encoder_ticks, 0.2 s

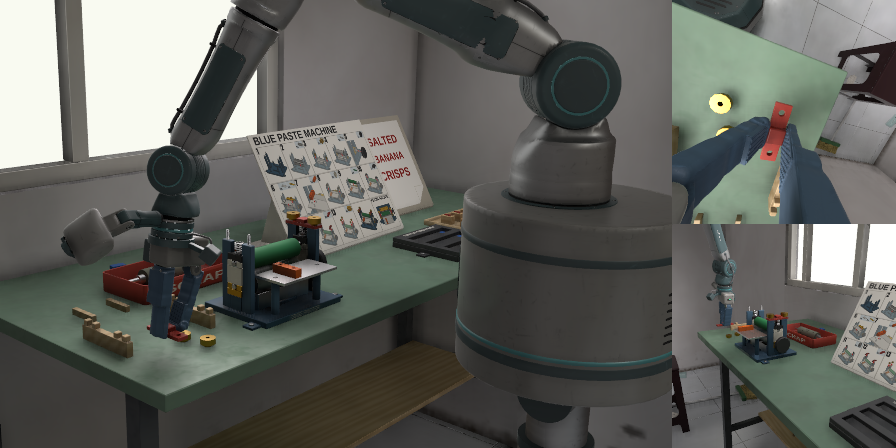R joints -37 59 93 18 22 24, 501 389 50, 2 16 -99, 6 99 16, 19. Torso joints 293. Camera -431 1232 533, 57 -79 -24, -81 -59 2
1629,2725,3102,2249,2303,2325,19,293

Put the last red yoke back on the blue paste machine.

1666,2666,3152,2247,2319,2291,13,293
